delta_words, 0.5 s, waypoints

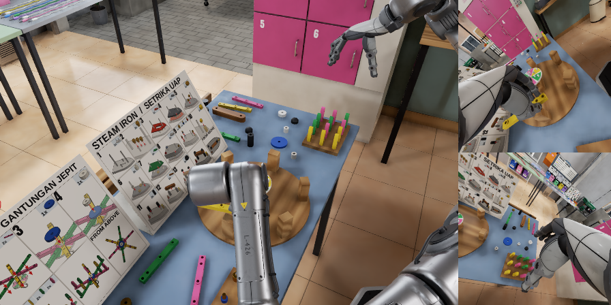R 330 476 902, 0 100 0, -74 0 67, 104, tips 9 -10 133, 25 112 135, 7 113 135, -11 113 131. L 12 675 567, 2 100 5, -35 5 -94, 10, tips 17 -39 133, 26 -66 135, 8 -65 134, -11 -47 60. Base. Camera 804, -1 66 76, 100 2 0

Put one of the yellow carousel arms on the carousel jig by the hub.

R right 0 tipaway 0 L right 1 up 3 away 81 tipaway 1 ccw 14 tipleft 1 close 10t502478491i498510497m499514493r500501501
